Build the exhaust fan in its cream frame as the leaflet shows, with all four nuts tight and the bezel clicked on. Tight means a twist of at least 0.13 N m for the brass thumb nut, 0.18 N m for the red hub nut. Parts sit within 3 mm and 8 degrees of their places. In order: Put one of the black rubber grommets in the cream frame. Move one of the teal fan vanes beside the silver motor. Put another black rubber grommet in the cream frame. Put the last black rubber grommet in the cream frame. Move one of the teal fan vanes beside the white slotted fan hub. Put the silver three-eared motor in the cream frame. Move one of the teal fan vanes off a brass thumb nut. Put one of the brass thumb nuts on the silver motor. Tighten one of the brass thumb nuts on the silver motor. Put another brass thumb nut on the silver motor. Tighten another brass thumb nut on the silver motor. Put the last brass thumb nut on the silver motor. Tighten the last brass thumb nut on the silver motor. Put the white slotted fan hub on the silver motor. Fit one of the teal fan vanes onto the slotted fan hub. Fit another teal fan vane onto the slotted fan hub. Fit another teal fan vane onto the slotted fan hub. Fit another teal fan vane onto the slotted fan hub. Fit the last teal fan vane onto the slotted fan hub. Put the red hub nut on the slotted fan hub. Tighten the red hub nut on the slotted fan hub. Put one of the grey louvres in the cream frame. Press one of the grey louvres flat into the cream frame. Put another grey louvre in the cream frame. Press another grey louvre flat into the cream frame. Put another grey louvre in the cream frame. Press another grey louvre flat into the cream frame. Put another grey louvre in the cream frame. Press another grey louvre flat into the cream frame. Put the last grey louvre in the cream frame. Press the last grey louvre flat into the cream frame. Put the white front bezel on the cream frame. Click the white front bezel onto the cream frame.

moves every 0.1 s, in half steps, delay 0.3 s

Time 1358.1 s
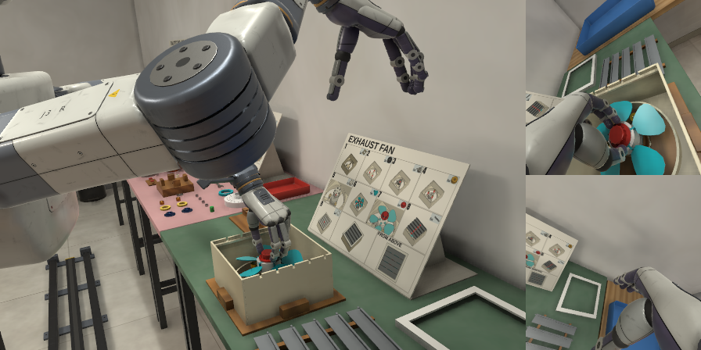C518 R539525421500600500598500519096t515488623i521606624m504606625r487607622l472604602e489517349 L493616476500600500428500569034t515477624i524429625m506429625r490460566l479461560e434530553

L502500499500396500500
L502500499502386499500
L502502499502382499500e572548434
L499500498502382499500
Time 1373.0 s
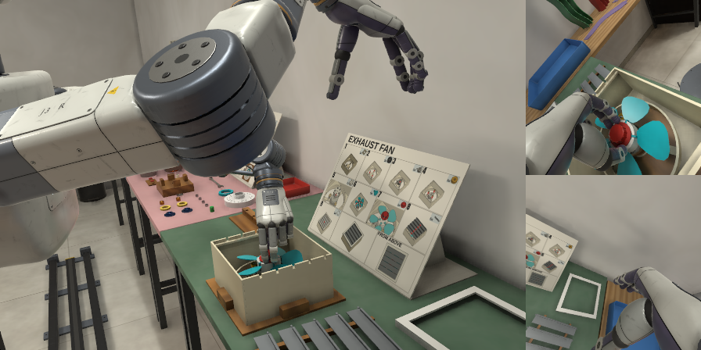C518 R539525422500600500598500519096t515488623i521606624m504606625r487607622l472604602e489517348 L494616476499600501486499599034t515477624i524429626m506429625r490460566l478461559e439537549

L500500500500454500500e503458495
L498500499498452501500e496488501
L497500497498450501500e481532515
Re500500500 L499500498500446500500e469568525
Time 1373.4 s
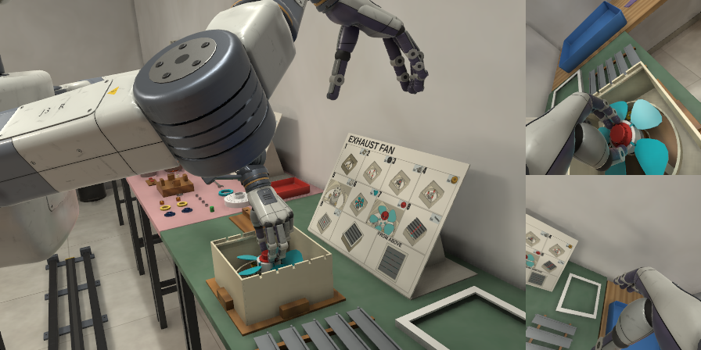C518 R539525421500600500598500519096t515488623i521606624m504606625r487607622l472604602e489517348 L494616476500600500449500586034t515477624i524429626m506429625r490460566l478461559e437527550

L501500502500444500500e468582521
L503500503499446498500e474574513
L503500503499466498500
hold
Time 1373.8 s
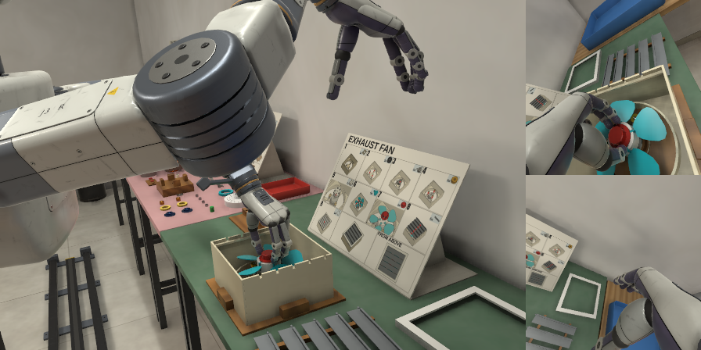C518 R539525421500600500598500519096t515488623i521606624m504606625r487607622l472604602e489517348 L493616475499600500423500564034t515477624i524429626m506429625r490460566l478461559e434531553

hold
hold
Li500502500m500501500
Lt500496500i500506500m500505500
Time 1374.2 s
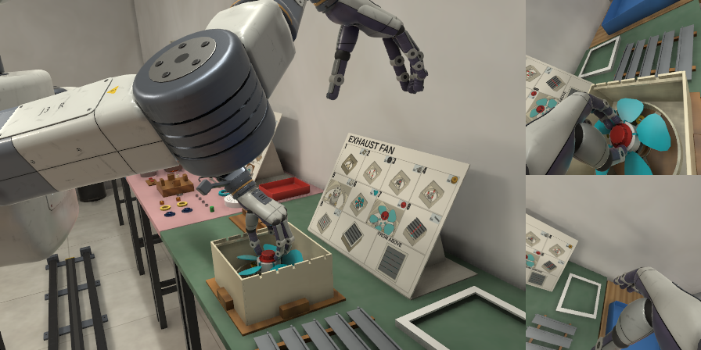C518 R539525421500600500598500519096t515488623i521606624m504606625r487607622l472604602e489516348 L494616476500600500412500547034t515477624i524429626m506429625r490460566l478461559e431540554

hold
Lt500496500i500506500m500505500
Lt500496500i500506500m501500500
Lt500501500i500506500
Lt501495499i499503499m500503499
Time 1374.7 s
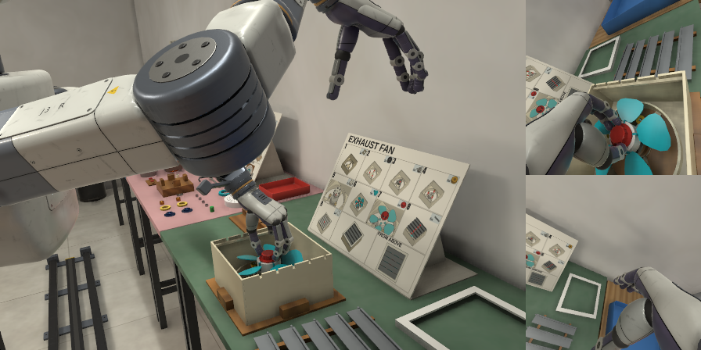C518 R539525421500600500598500519096t515488623i521606624m504606625r487607622l472604602e489516348 L494616476500600500412500547026t515474624i524435626m506433626r490460566l478461559e431540554

Lt501487497i499506498m499507498r500500497l501499498
Lt502480494i498509496m499510496
Lt502480494i498510496r500500497l501500497
Lt503480494i498512496m500512496r500500497l500500498
L498500501501512502500r500500497l500500498
L498500501501534502500r500500497l500500498
L498502499501550502500r500500497l501499498
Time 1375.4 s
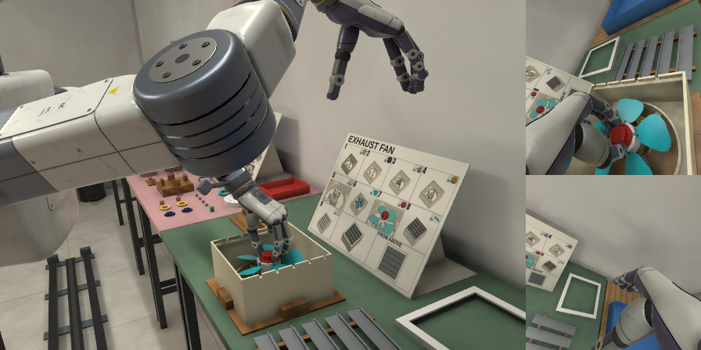C518 R539525421500600500598500519096t515488623i521606624m504606625r487607622l472604602e489516348 L494616476501600499412501547023t514472624i524436626m506433625r490460563l479460557e431540554

L497502497500558500500
L495502497500558500500r500499497l500499498
L495502497501558502500
L499500498502558501500m500504498l500500498e509520494
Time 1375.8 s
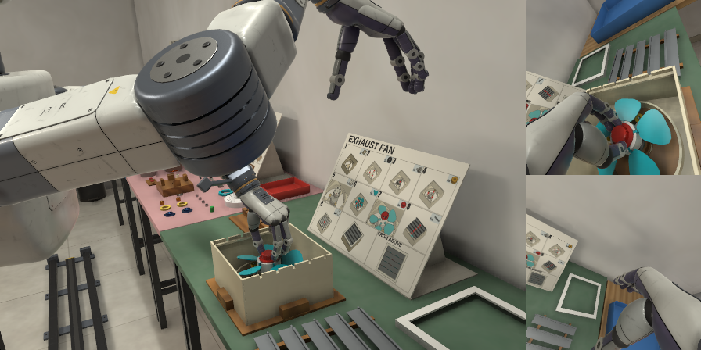C518 R539525422500600500598500519096t515488623i521606624m504606625r487607622l472604602e489516348 L494616476500600500422500563023t518472624i524435626m506434625r490460560l479460554e431536554

L498502499500560500500
L496502499500568500500m500504498r499499499l500499499
L495502497500576500500
L495502495501584502500
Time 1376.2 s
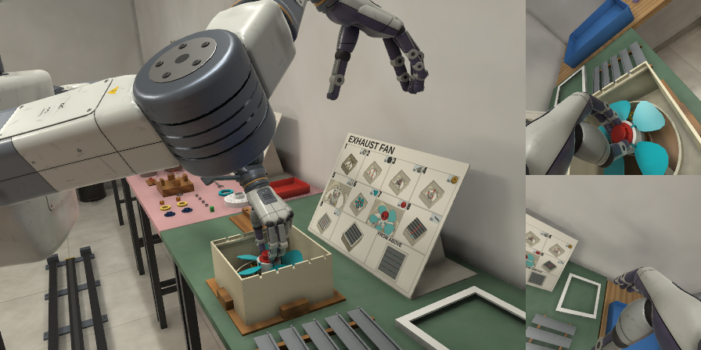C518 R539525421500600500598500519096t515488623i521606624m504606625r487607622l472604602e489516348 L494616476500600500451500587021t522472624i524434626m506440624r490459557l479459552e434533552

L493502496501582502500r500498499
L491502496501558502500
L489500499501528502500
Li499517495m500499500
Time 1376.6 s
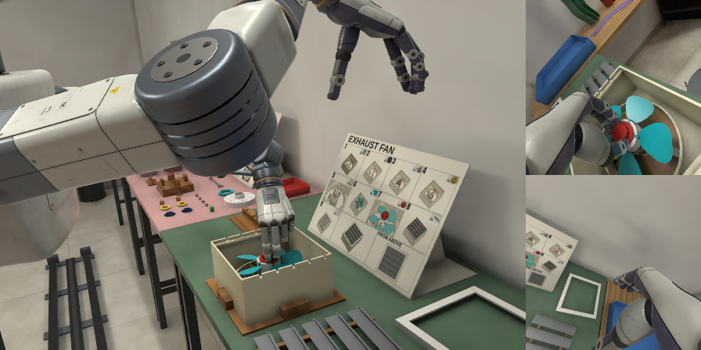C518 R539525422500600500598500519096t515488623i521606624m504606625r487607622l472604602e489516348 L495616476501600500496500600018t521470624i523432626m506442623r490458556l478458551e438541549

hold
hold
Lt496490497i499509497m501499500
Lt500499500i499501500m501500500
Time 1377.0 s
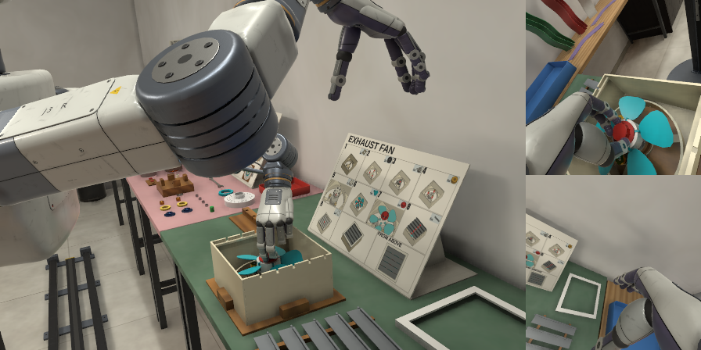C518 R539525422500600500598500519096t515488623i521606624m504606625r487607622l472604602e489516348 L495616475501600499520501598018t523470624i524432626m505443622r490457556l478458551e441544546

Lt500502500i499498500m500498500
Lt500504500i499496500m500496500
Lt497509500i499490499m500487501r500501502l500501501
Lt494512500m501483502r500502504l501502503
Lt493507500i500496499m502482502r500504505l501503504
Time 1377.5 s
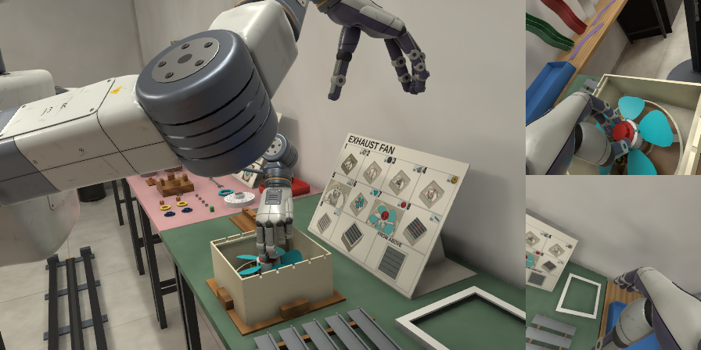C518 R539525422500600500598500519096t515488623i521606624m504606625r487607622l472604602e489516348 L495616475500600499521501598019t524471624i524432626m505443622r490457556l478458551e441544546

Lm501492502r500501506l501501505
L502500499500492500500t497499500i500502500m500499501r500500504e501490502
L500500500500478500500i500501500m500503500r500499503l500500503
L500494500500470500500m500502500r500500502
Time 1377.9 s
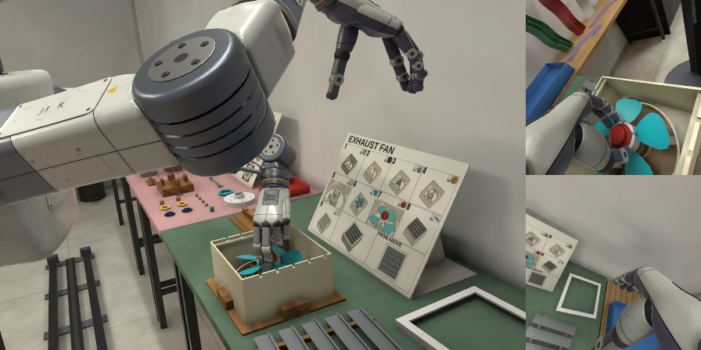C518 R539525422500600500598500519096t515488623i521606624m504606625r487607622l472604602e489516348 L493616475500600499521501598044t519482624i523423625m506425624r490459559l479460554e441544546

L499484502r500500502l500500502
L500474500
L502472499r500501501
L502478499t499500500
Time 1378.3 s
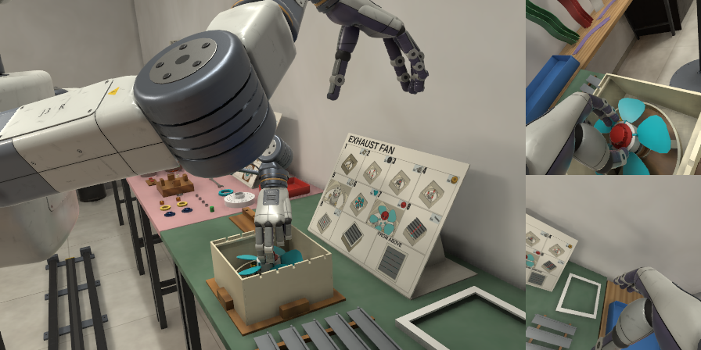C518 R539525421500600500598500519096t515488623i521606624m504606625r487607622l472604602e489517348 L494616475500600500510500600042t516482624i523424625m506424625r490459564l479461558e440542548

L500490500
hold
hold
L500500500
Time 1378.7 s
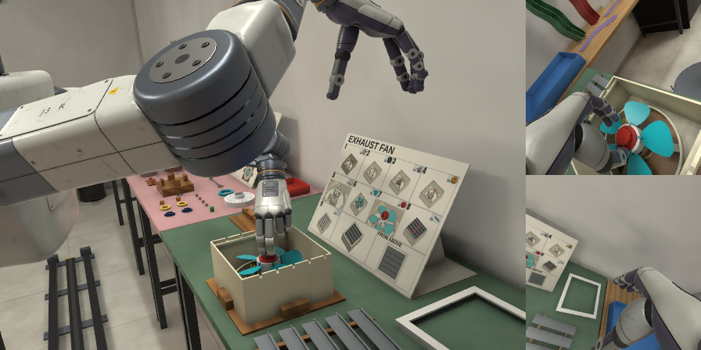C518 R539525421500600500598500519096t515488623i521606624m504606625r487607622l472604602e489517348 L494611475500600499507501600042t516481624i523424625m506425625r490460566l479461559e439540549

hold
Ri499500500m500495500r500499500
Ri497500500m500471496r500482501l500495503
Ri496500500m501447477r501452490l503467506
Ri495500500m502448460r502438461l507440489
Rm502469456r502456449l507443460
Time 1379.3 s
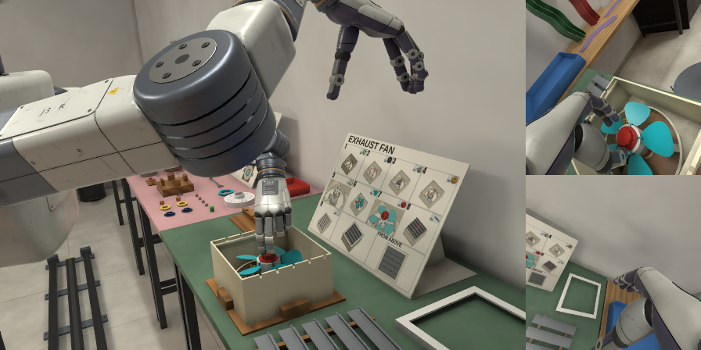C518 R539525421500600500598500519096t515488623i521606624m504605625r487606622l472604602e489517348 L494610475500600499507501600042t515481624i523424625m506425625r490460566l479461559e439540549

Rm501489471l502471455
Rr501498481l500495470
Rl501501489
Rr500500495l501500496
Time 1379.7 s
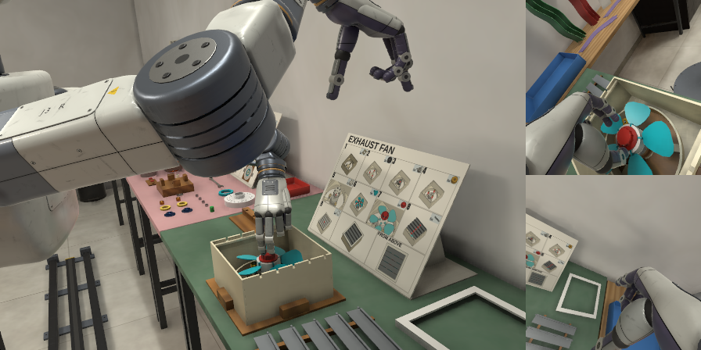C518 R539525422500600500598500519073t515488623i516605624m506546587r489542587l478544591e489517348 L494610475500600499507501600042t515481624i523424625m506425625r490460566l479461559e439540549

Rl501500498
hold
hold
hold
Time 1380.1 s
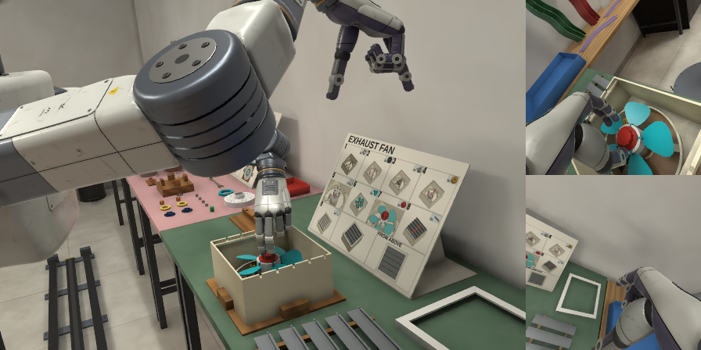C518 R539525422500600500598500519072t515488623i515605624m506543574r490540567l479539561e489517348 L494610475500600499507501600042t515481624i523424625m506425625r490460566l479461559e439540549

L490488523500488500500
L480476549500476500500
L467466579500464500500e415472555
Re501498502 L459464595500458500500e393470559
L455466605500452500500e380472556
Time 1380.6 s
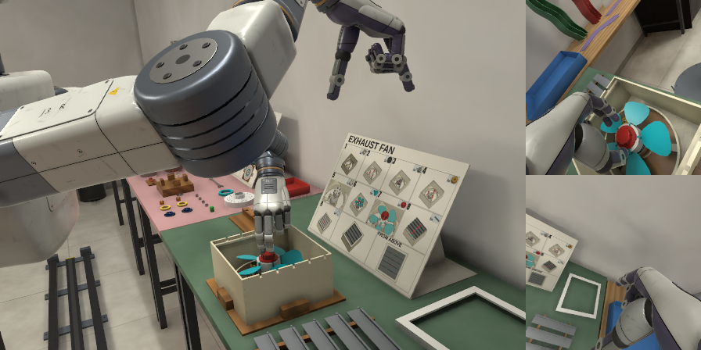C518 R539525421500600500598500519072t515488623i515605624m506543574r490540566l479539560e488517348 L493609478500600500502500600042t515481624i523424625m506425625r490460566l479461559e437539550

L453466607500450500500
L455466605500452500500
L455466607501452502500
L455466607501452502500
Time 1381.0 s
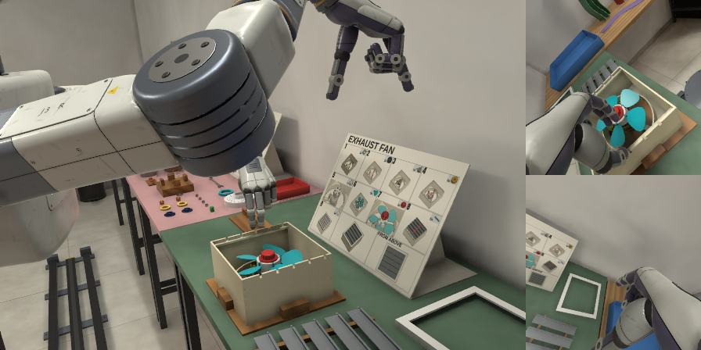C518 R539525422500600500598500519072t515488623i515605624m506543574r490540566l479539560e489517348 L485602496500600500473501596042t515481624i523424625m506425625r490460566l479461559e418534561

L455466607500452500500
L455466605500452500500
L453466607501450502500
L455466605501452502500
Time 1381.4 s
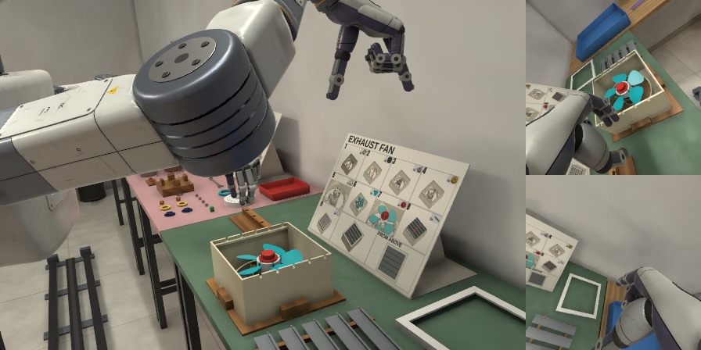C518 R539525422500600500598500519072t515488623i515605624m506543574r490540566l479539560e489516348 L476596517500600500444500583042t515481624i523424625m506425625r490460566l479461559e393533566

L459472597500456500500e414510481
L471490572500466500500e442512484
L482512544501480502500
L492516518502492501500
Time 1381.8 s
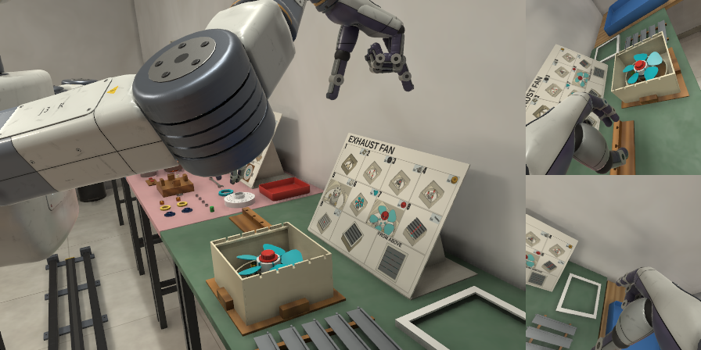C518 R539525422500600500598500519072t515488623i515605624m506543574r490540566l479539560e489516348 L467589537500600499420500560042t515481624i523424625m506425625r490460566l479461559e371533565

hold
hold
L499500498500500500500
hold
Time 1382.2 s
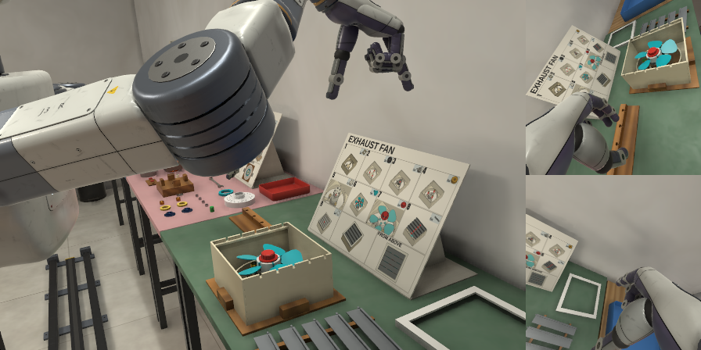C518 R539525422500600500598500519072t515488623i515605624m506543574r490540566l479539560e488516348 L464590546500600500413500549042t515481624i523424625m506425625r490460566l479461559e363535563

hold
hold
hold
hold
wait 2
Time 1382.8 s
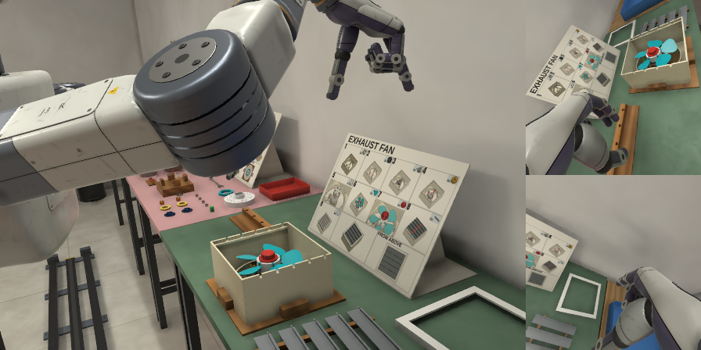C518 R539525421500600500598500519072t515488623i515605624m506543574r490540566l479539560e489516348 L464590545500600500413500549042t515481624i523424625m506425625r490460566l479461559e363535563

R499502502502500501500
R498504507507500502500
R495506514514502505500
R493508520523502509500e499510490
R488512526530504513500e495508481
R485512531537506517500e494510477
R479510539545508521500e497520480
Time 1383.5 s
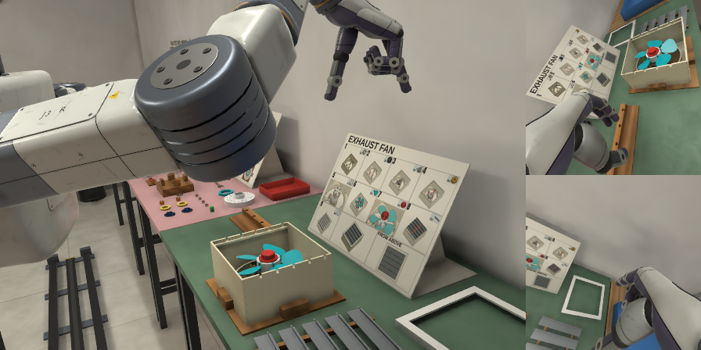C518 R538526424498600506598501518072t515488623i515605624m506543574r490540566l479539560e489518348 L464590545500600500413500549042t515481624i523424625m506425625r490460566l479461559e363535563

R475504546553510530500e496524476
R467498550561512536500e495526474
R464490551567514543500e492524471
R457478550571516550500e489526466
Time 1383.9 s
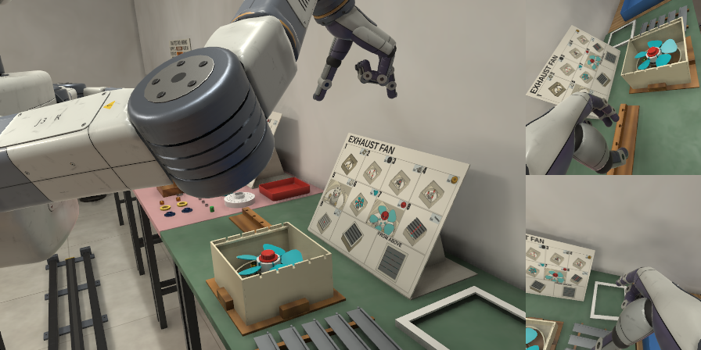C518 R534528431487594532598509515072t515488623i515605624m506543574r490540566l479539560e488520345 L464590545500600500413500549042t515481624i523424625m506425625r490460566l479461559e363535563

R453464549576518561500e490530470
R452446547578518571500e488530468
R455436541581518580500e489530472 Le500500500
R461424533581518591500e489530474
